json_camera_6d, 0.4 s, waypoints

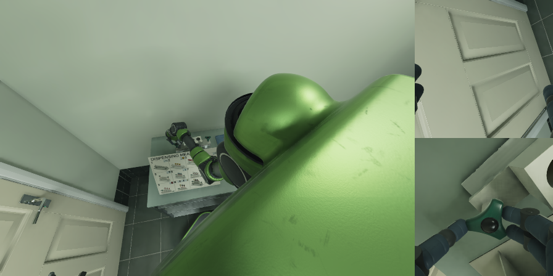R -238 47 1031, -1 57 82, 93 31 -21, 37, tips 0 -25 145, 12 27 146, -12 31 146. L -570 598 569, -65 18 74, 65 63 42, 126, tips 0 75 145, 12 -74 147, -12 -74 147. Base. Head -52 55. Camera 994, 0 -57 -82
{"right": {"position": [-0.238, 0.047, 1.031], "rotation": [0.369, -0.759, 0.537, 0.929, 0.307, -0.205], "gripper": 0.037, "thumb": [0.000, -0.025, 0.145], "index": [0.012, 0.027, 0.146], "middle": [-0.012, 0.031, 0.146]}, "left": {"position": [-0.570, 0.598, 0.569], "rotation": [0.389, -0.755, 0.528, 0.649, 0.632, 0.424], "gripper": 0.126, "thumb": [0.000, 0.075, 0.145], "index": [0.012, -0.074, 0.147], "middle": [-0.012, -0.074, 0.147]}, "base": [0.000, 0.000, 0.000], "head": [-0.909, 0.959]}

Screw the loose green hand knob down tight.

{"right": {"position": [-0.234, 0.049, 1.030], "rotation": [0.640, -0.628, 0.443, 0.768, 0.525, -0.367], "gripper": 0.022, "thumb": [0.000, -0.009, 0.140], "index": [0.012, 0.021, 0.144], "middle": [-0.012, 0.023, 0.144]}, "left": {"position": [-0.570, 0.598, 0.569], "rotation": [0.389, -0.755, 0.528, 0.648, 0.632, 0.425], "gripper": 0.126, "thumb": [0.000, 0.075, 0.145], "index": [0.012, -0.074, 0.147], "middle": [-0.012, -0.074, 0.147]}, "base": [0.000, 0.000, 0.001], "head": [-0.893, 0.961]}
